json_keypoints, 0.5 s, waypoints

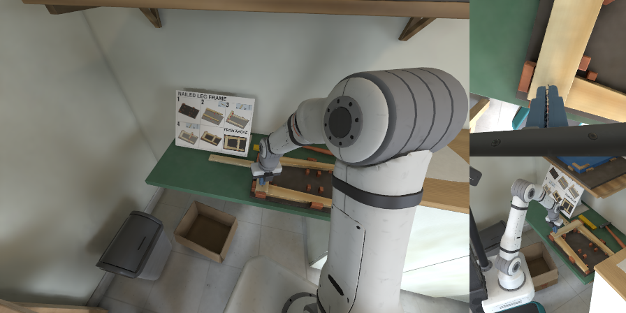R 421 290 893, 6 5 -100, 62 -78 0, 2. Base. Head 29 47. Camera -7 189 1508, 60 33 -73, 49 -87 0
{"arm": {"points": [413.7, 284.3, 1013.0, 414.1, 299.0, 893.4, 428.1, 281.5, 893.4]}, "base": [0.0, 0.0, 0.000], "head": [0.507, 0.821]}

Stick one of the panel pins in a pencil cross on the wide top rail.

{"arm": {"points": [415.0, 285.6, 1015.0, 416.0, 299.4, 895.4, 428.5, 283.8, 895.3]}, "head": [0.509, 0.821]}
